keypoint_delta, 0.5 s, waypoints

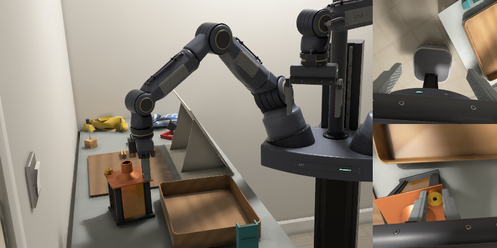R -151 557 1309, 0 100 1, 21 1 -98, 23. L 307 346 1175, 0 100 0, -91 0 42, 110. Base. Camera 700, -2 30 96, 100 6 0

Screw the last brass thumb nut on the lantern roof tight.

R500499500539501479459500521 L500500500500500500500500500 B500500500
